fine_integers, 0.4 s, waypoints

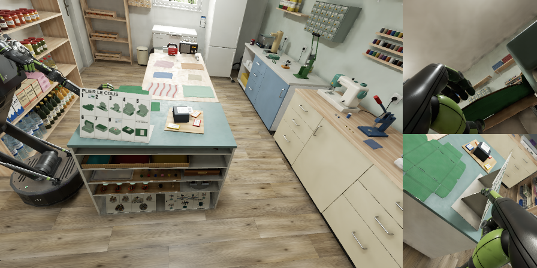R 276 -102 1172, 0 0 -100, 100 0 0, 89, tips 15 -12 123, 26 143 97, 6 40 64, -10 38 59, -21 37 54. L 578 306 865, 98 0 -21, -21 0 -98, 40, tips 15 -18 125, 21 -73 125, 4 -73 125, -12 -74 122, -27 -84 111. Base. Camera 991 -1276 1701, 21 75 -63, 98 -17 12
27594,-10232,117190,-22204,-22197,28,8910,1503,-1229,12298,2643,14318,9706,556,4043,6426,-998,3785,5868,-2114,3747,5445,57801,30629,86487,-13642,13578,-11028,3968,1510,-1850,12459,2094,-7312,12536,408,-7325,12525,-1239,-7404,12163,-2691,-8420,11060,0,0,0

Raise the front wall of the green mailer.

27594,-10230,117190,-22205,-22199,23,8902,1493,-1193,12310,2636,14333,9690,558,4052,6428,-1016,3781,5884,-2063,3757,5427,57797,30634,86484,-13646,13583,-11024,2533,1517,-2587,12461,2093,-6488,12538,410,-6498,12526,-1239,-6574,12162,-2764,-9027,10899,1,-14,-2
